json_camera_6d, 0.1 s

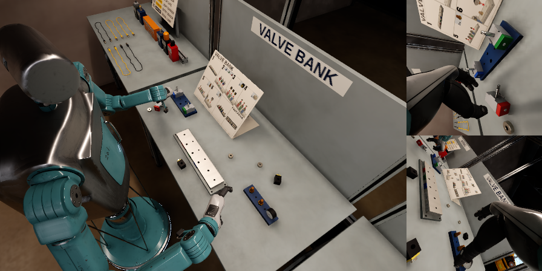R 75 256 817, 44 27 86, 24 -95 18, 96, tips 15 -12 123, 21 106 124, 4 106 125. L -234 -211 1284, -48 21 85, -60 63 -49, 51, tips 15 -14 125, 24 -80 126, 7 -80 126. Base. Camera 977, 0 -61 -79
{"right": {"position": [0.075, 0.256, 0.817], "rotation": [-0.869, -0.122, 0.480, 0.235, -0.955, 0.183], "gripper": 0.096, "thumb": [0.015, -0.012, 0.123], "index": [0.021, 0.106, 0.124], "middle": [0.004, 0.106, 0.125]}, "left": {"position": [-0.234, -0.211, 1.284], "rotation": [0.638, 0.751, 0.171, -0.604, 0.626, -0.493], "gripper": 0.051, "thumb": [0.015, -0.014, 0.125], "index": [0.024, -0.080, 0.126], "middle": [0.007, -0.080, 0.126]}, "base": [0.000, 0.000, 0.000]}

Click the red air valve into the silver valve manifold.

{"right": {"position": [0.075, 0.256, 0.818], "rotation": [-0.869, -0.122, 0.480, 0.235, -0.955, 0.183], "gripper": 0.096, "thumb": [0.015, -0.012, 0.123], "index": [0.021, 0.106, 0.124], "middle": [0.004, 0.106, 0.125]}, "left": {"position": [-0.243, -0.209, 1.298], "rotation": [0.707, 0.667, 0.237, -0.472, 0.694, -0.545], "gripper": 0.071, "thumb": [0.015, -0.002, 0.125], "index": [0.024, -0.091, 0.126], "middle": [0.007, -0.092, 0.126]}, "base": [0.000, 0.000, 0.000]}
